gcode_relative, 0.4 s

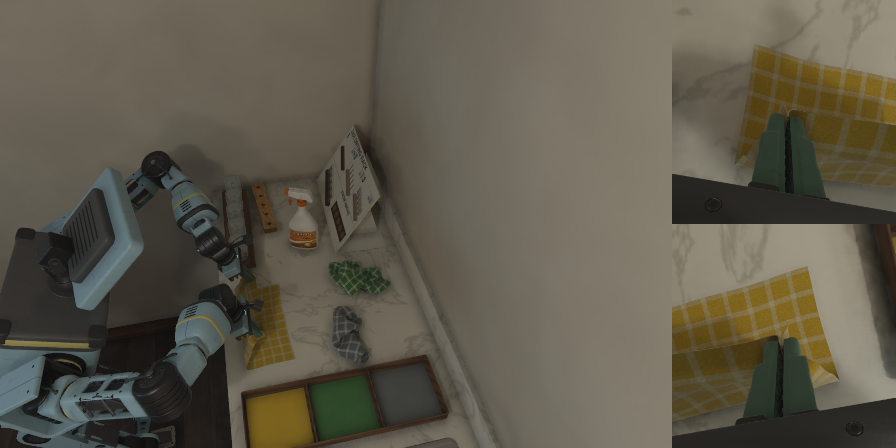R 550 -92 122, 43 0 -90, -1 -100 0, 2. L 548 119 123, 43 0 -90, 0 -100 0, 2. Base. Camera 584 -930 1396, 16 68 -71, 97 -22 1

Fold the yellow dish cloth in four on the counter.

T1 G91 G1 X29.2 Y2.0 Z-21.0 A0.2 B8.2 C0.0 S1.9
T2 G91 G1 X28.1 Y0.9 Z-20.8 A-0.1 B8.4 C0.0 S0.3
